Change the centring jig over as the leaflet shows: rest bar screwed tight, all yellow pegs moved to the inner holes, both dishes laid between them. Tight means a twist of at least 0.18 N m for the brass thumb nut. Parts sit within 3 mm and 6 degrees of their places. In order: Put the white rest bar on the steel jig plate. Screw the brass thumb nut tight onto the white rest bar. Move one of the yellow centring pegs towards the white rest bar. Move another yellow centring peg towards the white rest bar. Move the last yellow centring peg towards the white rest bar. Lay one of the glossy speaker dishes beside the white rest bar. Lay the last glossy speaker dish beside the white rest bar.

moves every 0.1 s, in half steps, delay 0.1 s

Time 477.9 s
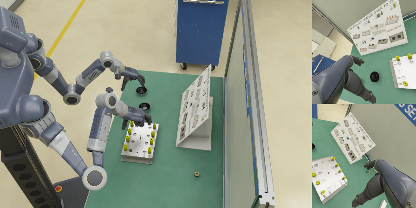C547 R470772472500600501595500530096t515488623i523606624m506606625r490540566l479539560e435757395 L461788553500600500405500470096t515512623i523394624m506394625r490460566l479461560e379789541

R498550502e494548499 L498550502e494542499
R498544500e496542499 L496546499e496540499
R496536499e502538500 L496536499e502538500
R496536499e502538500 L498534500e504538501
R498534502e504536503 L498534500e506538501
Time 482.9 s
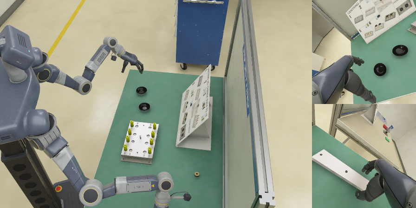C547 R499837378500600500477500403060t515510624i524584625m506584625r490540566l479539559e427784395 L456810614500600500400500503096t515512623i523394624m506394625r490460566l479461560e386795567

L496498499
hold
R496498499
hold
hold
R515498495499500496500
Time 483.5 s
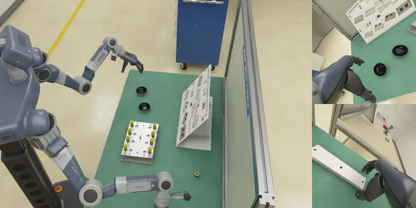C547 R499837378500600500477500403060t515510624i524584625m506584625r490540566l479539559e427784395 L456810614500600500400500503096t515512623i523394624m506394625r490460566l479461560e386795567

R537498486498500489500
R555496479495502481500
R563496477493502474500
R555498479494502479500
R539496485496500487500
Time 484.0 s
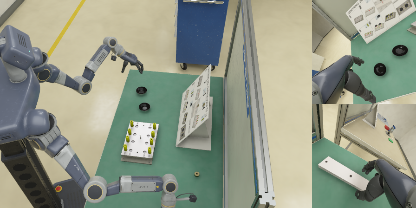C547 R511837374513599497476500403060t515510624i524584625m506584625r490540566l479539559e432781397 L456810614500600500400500503096t515512623i523394624m506394625r490460566l479461560e386795567

R520496493
hold
hold
hold
hold
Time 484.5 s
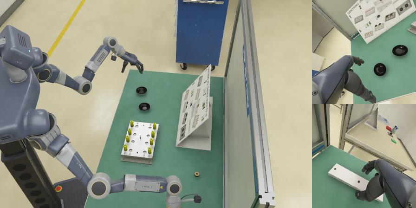C547 R517837372518598495476500403060t515510624i524584625m506584625r490540566l479539559e435778399 L456810614500600500400500503096t515512623i523394624m506394625r490460566l479461560e386795567

R498514500t500505500i500495500m500495500
R498530500
R498530500t500505500i500495500m500495500
R498522500t500504500i500495500m500495500
R496514499t500504500i500495500m500495500
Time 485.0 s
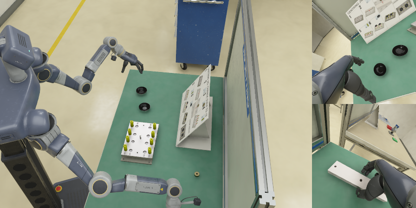C547 R517843372518598495476500403048t515515624i524578625m506578625r490540566l479539559e436779401 L456810614500600500400500503096t515512623i523394624m506394625r490460566l479461560e386795567

R496506499t500504500i500495500m500495500
Rt500504500i500495500m500495500
R498498502t500504500i500495500m500495500
Rt499500500i500495500m500495500
Rt500504499i500498499m500498499
Rt501515497i499494498m500494497r500501498l500500498
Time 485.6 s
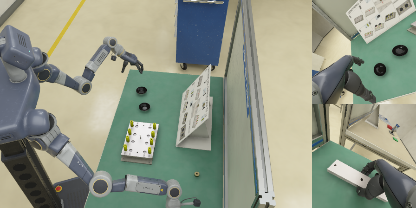C547 R517844372518598495476500403039t515518625i524571626m506571626r490540566l479539559e436779402 L456810614500600500400500503096t515512623i523394624m506394625r490460566l479461560e386795567

Rt502525494i499490497m500490496r500500497l501500497
R496496499t502526493i499488497m500489496r500500497
R496484499m500488496r500500497l501501497
R496472501i498487497r500500497e500492488
R495456505r500500497l500500498
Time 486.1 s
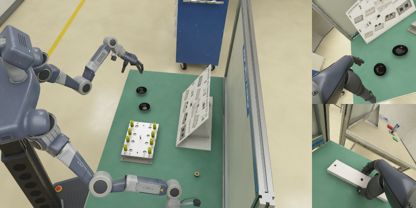C547 R517842372518598495476500403036t515521624i524571625m507571625r490540562l479540555e436779400 L456810614500600500400500503096t515512623i523394624m506394625r490460566l479461560e386795567

R493442515500496498500r500500497l500500498
R485442536500486500500
R477450557500476500500r500501497l500501498
R470464576500468500500e464526483
R466478587500466500500e465526490
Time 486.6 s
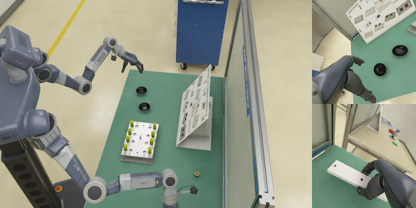C547 R514830379519598497486500401036t515521624i523571625m507571625r490540559l479540553e430782395 L456810614500600500400500503096t515512623i523394624m506394625r490460566l479461560e386795567

R465486591500466500500r500501499l500501499e470526497
R467486594500464500500e475524502
R467486594502464502500e481520505
R465484591502466500500t503525493r500501499e485516505
R465484591500466500500e489514506
